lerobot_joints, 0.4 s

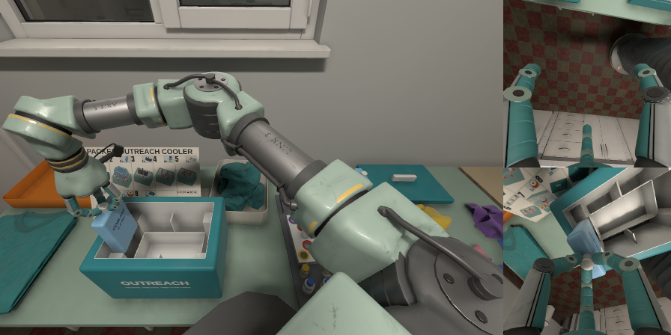R joints 99 5 -98 72 -115 98 43, 575 30 311, 11 2 -99, -99 11 -11, 15, tips 0 -16 146, 15 8 144, -12 6 145. L joints -14 133 17 85 -85 112 -119, 412 466 541, 0 0 -100, 0 -100 0, 142, tips 0 82 147, 71 -41 147, -71 -41 147. Torso joints 485. Base. Head -38 41. Camera 94 -49 729, 59 -47 -66, -62 -79 0
{"right_j1.pos": 98.9, "right_j2.pos": 5.2, "right_j3.pos": -97.9, "right_j4.pos": 72.5, "right_j5.pos": -115.2, "right_j6.pos": 98.3, "right_j7.pos": 43.1, "right_grip.pos": 11, "right_thumb_x.pos": 0.0, "right_thumb_y.pos": -15.7, "right_thumb_z.pos": 145.5, "right_index_x.pos": 14.9, "right_index_y.pos": 7.9, "right_index_z.pos": 144.4, "right_middle_x.pos": -12.4, "right_middle_y.pos": 6.4, "right_middle_z.pos": 144.8, "left_j1.pos": -13.6, "left_j2.pos": 132.8, "left_j3.pos": 16.6, "left_j4.pos": 85.3, "left_j5.pos": -85.2, "left_j6.pos": 112.0, "left_j7.pos": -118.9, "left_grip.pos": 100, "left_thumb_x.pos": 0.0, "left_thumb_y.pos": 82.0, "left_thumb_z.pos": 146.6, "left_index_x.pos": 71.1, "left_index_y.pos": -41.0, "left_index_z.pos": 146.5, "left_middle_x.pos": -71.1, "left_middle_y.pos": -41.0, "left_middle_z.pos": 146.5, "t1.pos": 485.3, "forward.pos": 0.0, "left.pos": 0.0, "turn_left.pos": 0.0, "pan.pos": -38.1, "tilt.pos": 41.2}

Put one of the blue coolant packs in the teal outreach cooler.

{"right_j1.pos": 95.4, "right_j2.pos": 5.6, "right_j3.pos": -97.9, "right_j4.pos": 69.6, "right_j5.pos": -114.6, "right_j6.pos": 95.9, "right_j7.pos": 41.0, "right_grip.pos": 0, "right_thumb_x.pos": 0.0, "right_thumb_y.pos": 6.6, "right_thumb_z.pos": 132.4, "right_index_x.pos": -13.2, "right_index_y.pos": -8.0, "right_index_z.pos": 123.4, "right_middle_x.pos": 13.2, "right_middle_y.pos": -10.5, "right_middle_z.pos": 124.7, "left_j1.pos": -13.6, "left_j2.pos": 132.9, "left_j3.pos": 16.6, "left_j4.pos": 85.3, "left_j5.pos": -85.2, "left_j6.pos": 112.0, "left_j7.pos": -118.8, "left_grip.pos": 100, "left_thumb_x.pos": 0.0, "left_thumb_y.pos": 82.0, "left_thumb_z.pos": 146.6, "left_index_x.pos": 71.1, "left_index_y.pos": -41.0, "left_index_z.pos": 146.5, "left_middle_x.pos": -71.1, "left_middle_y.pos": -41.0, "left_middle_z.pos": 146.5, "t1.pos": 485.4, "forward.pos": 0.0, "left.pos": 0.1, "turn_left.pos": 0.0, "pan.pos": -37.9, "tilt.pos": 41.2}
